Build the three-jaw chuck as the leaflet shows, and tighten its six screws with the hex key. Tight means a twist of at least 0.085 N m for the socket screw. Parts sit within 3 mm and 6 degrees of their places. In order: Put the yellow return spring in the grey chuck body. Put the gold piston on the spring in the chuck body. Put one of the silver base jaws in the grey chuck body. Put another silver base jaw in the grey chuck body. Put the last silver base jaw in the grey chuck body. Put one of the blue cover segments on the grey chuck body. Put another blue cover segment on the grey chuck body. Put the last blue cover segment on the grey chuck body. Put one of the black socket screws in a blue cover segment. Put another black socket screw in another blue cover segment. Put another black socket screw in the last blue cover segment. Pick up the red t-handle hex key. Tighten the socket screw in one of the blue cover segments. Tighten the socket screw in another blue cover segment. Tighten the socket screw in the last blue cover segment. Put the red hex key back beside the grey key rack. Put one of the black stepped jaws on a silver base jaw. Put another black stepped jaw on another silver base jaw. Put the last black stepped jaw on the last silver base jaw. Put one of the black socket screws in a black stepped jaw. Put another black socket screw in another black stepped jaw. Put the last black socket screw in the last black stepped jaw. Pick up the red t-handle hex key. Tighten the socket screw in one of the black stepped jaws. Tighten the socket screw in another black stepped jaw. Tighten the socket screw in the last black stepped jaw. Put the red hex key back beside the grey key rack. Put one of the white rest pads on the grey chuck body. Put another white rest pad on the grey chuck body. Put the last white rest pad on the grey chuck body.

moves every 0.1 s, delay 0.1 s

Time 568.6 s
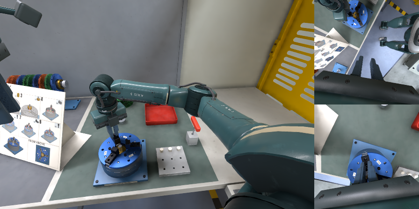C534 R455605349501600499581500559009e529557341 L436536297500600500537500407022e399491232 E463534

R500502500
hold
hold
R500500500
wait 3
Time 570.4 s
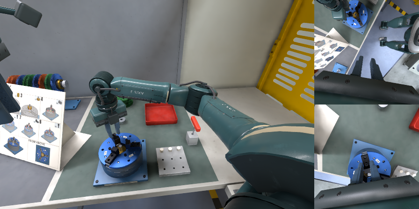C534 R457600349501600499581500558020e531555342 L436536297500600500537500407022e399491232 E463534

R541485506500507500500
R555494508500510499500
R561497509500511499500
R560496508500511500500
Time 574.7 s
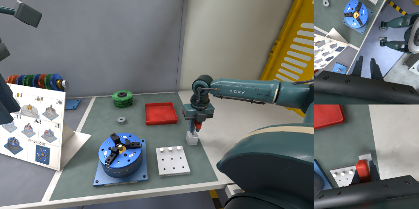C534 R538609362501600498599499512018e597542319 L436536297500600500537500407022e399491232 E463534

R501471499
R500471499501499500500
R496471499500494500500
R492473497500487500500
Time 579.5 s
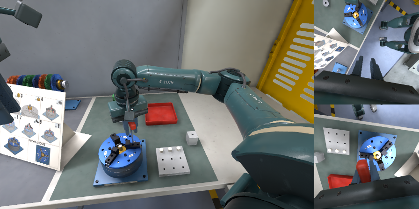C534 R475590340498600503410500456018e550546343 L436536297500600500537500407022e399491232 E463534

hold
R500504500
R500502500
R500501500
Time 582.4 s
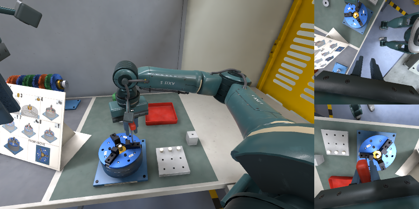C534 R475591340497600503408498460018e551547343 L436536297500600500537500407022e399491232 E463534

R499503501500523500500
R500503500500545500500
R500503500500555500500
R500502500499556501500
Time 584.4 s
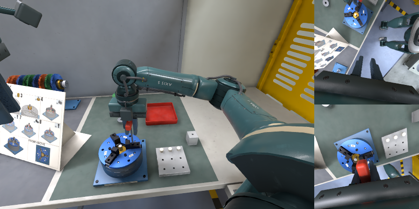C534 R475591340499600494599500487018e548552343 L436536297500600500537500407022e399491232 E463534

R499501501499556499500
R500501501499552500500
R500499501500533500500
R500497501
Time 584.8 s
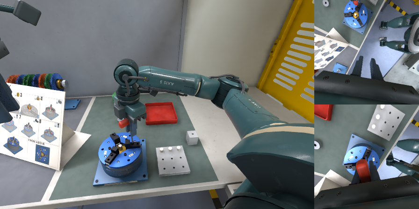C534 R475590340496600495563499423018e550551343 L436536297500600500537500407022e399490232 E463534

R500496500500502500500
R500495500500496500500
R500497500501476500500
R500499500501453500500
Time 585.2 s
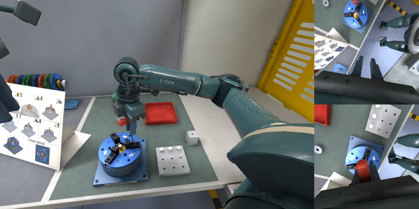C534 R474589340497600495570499428018e550550343 L436536297500600500537500407022e399490232 E463534

R500500500501441500500
R501500500501440500500
R501500500501440500500
R500500500501439501500
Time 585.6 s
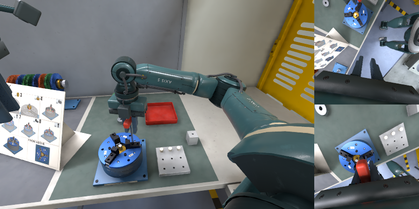C534 R475589340501600495600500506018e548550343 L436536297500600500537500407022e399490232 E463534

R500500500501439501500
R500500500501440500500e499489501
R500500500501440500500e500486501
R500499501501440500500
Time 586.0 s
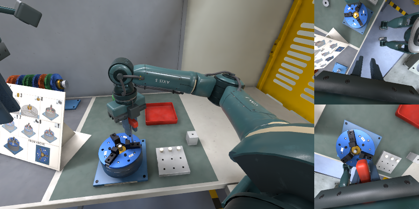C534 R475590340503600497568500574018e547549343 L436536297500600500537500407022e399491232 E463534

R501500501501439501500
R500500501501438500500
R500500500501440500500
R500500500501440500500
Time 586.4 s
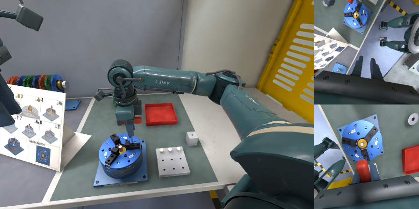C534 R475591340503600501486500599018e547548343 L436537297500600500537500407022e398491232 E463534

R500500500501439500500
R499500500501440500500
R499500500501439500500
R500500500501439500500e506496500
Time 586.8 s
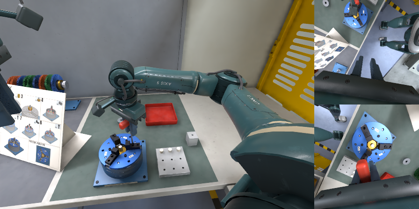C534 R475591340501600504415499553018e548547343 L436537297500600500537500407022e398491232 E463534

R500500500500439500500
R500499500500439500500
R499499500501439500500
R499500499501439501500
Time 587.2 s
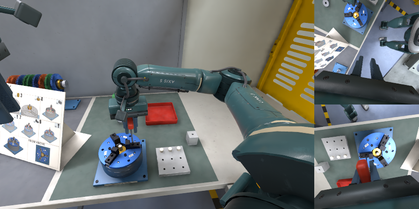C534 R474589340496600503410498457018e551545343 L436536297500600500537500407022e399491232 E463534

R500500499501440500500
R500500499501443500500
R500502500501464500500
R500503500500486500500
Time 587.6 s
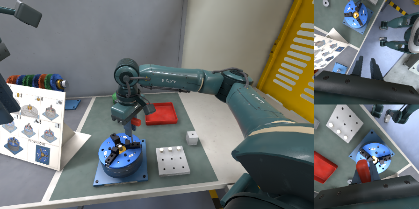C534 R474590340495600500460498409018e551546343 L436536297500600500537500407022e399491232 E463534

R500504500
R500503500
R500503500
hold
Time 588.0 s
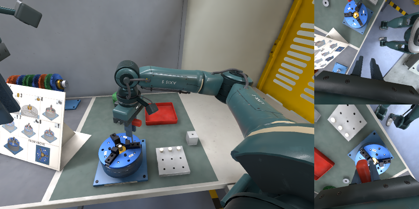C534 R474591340495600500464498407018e552546343 L436536297500600500537500407022e399491232 E463534

hold
R500501500500522500500e499498500
R500501501499545500500
R500501501499556500500
R500501501499556500500
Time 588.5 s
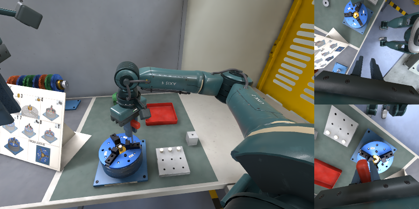C534 R475592340496600502423498436018e551547343 L436537297500600500537500407022e399491232 E463534

R500501500499557500500
R500501500499556500500
R500501500499556500500e497497501
R500501501499556500500
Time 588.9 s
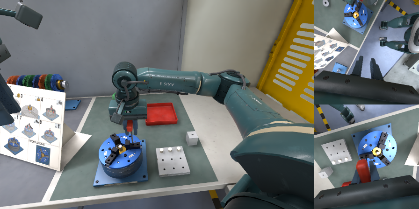C534 R475591340499600503401498513018e550546343 L436536297500600500537500407022e399491232 E463534

R500501501499555500500
R500501500499556500500
R500501500500556500500
R500501500500557500500
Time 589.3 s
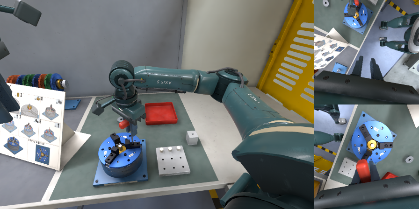C534 R475591340502600502432500574018e548546343 L436536297500600500537500407022e399491232 E463534

R500501500500557500500
R500501501499556500500
R500501501499556500500
R500501500500556500500
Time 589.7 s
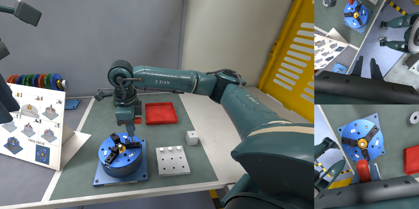C534 R475591340504600498518501598018e547547343 L436536297500600500537500407022e399491232 E463534

R499501500500556500500
R499501500499556500500
R499501501499556500500
R500501501500556500500
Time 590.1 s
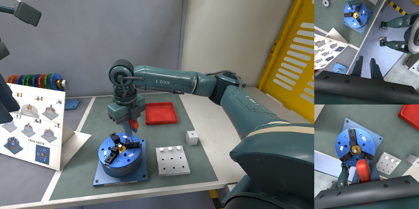C534 R475591340503600496577501563018e547548343 L436536297500600500537500407022e399491232 E463534

R500501500500557500500
R499501500499556500500
R499501501499557499500
R499501501499556499500e504497500
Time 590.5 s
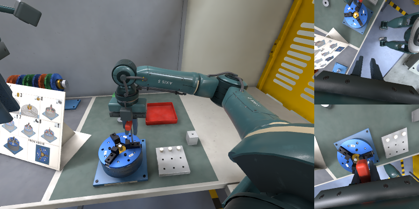C534 R475591339499600494597500476018e549549343 L436536297500600500537500407022e399491232 E463534

R500501501499556500500
R500501501500552500500
R500500501500534500500
R500498500
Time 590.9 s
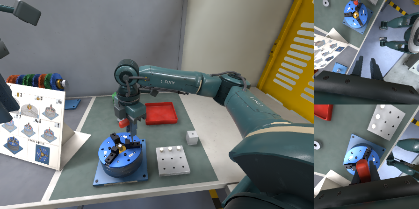C534 R475591340496600496560499420018e551549343 L436536297500600500537500407022e399490232 E463534

R500496500
R500495500500496500500
R500496500501476500500
R500499500501453500500
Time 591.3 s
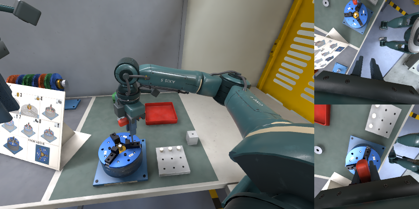C534 R475589340496600496563499423018e551548343 L436536297500600500537500407022e399490232 E463534

R500500500501442500500
R500500500501440500500
R501500500501439500500
R501500500501440500500
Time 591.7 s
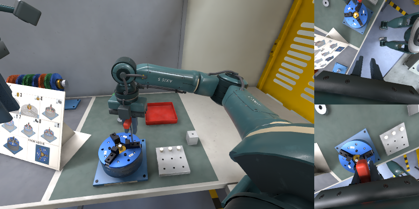C534 R475589340500600495600500494018e549548343 L436536297500600500537500407022e399490232 E463534

R500500501501439501500
R500500501501439501500
R500500500501439500500e498494501
R500499500502439500500
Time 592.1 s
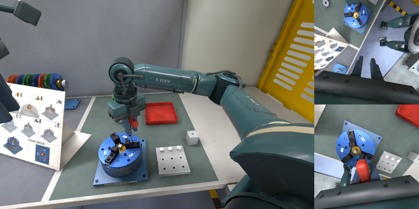C534 R475589340503600496568501574018e547548343 L436536297500600500537500407022e399490232 E463534

R500499500501440500500
R500500501501439500500
R500500501501440500500
R500500500501439501500
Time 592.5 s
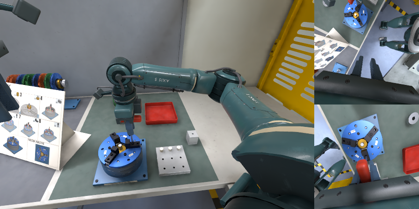C534 R475589340503600501475499597018e547546343 L436535297500600500537500407022e399490231 E463534

R500500500501440500500
R500500500501439500500
R499500500500440500500
R499500500500439500500e504497499
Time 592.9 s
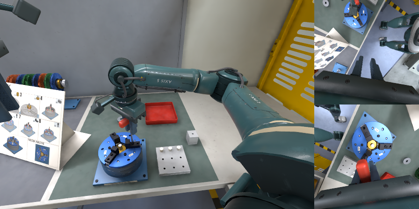C534 R475589340500600504410499543018e549546343 L436535297500600500537500407022e399490232 E463534

R500500500501440500500
R500500500501439501500
R500501499501440500500
R499499500501439500500
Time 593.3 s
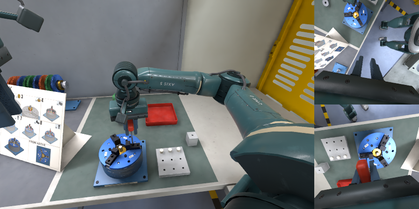C534 R475591340497600503405498468018e550547343 L436538297500600500537500407022e398491232 E463534

R499499500501439500500
R500500500501443500500
R500502499501463500500
R500503499
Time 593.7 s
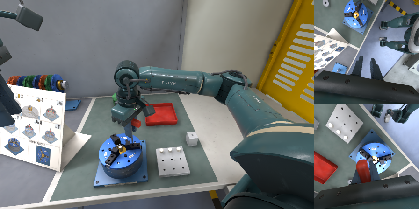C534 R474591340495600500459498409018e551547343 L436537297500600500537500407022e398491232 E463534

R500504500500498500500
R500504500
hold
hold
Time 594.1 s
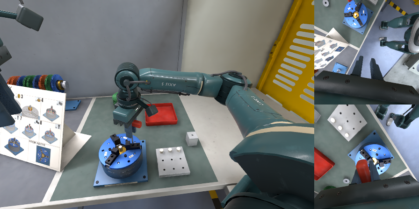C534 R474592340495600500464498407018e551548343 L436537297500600500537500407022e398491232 E463534

R500501500499522500500
R500501500499545500500
R500501500499556500500
R500501500499556500500
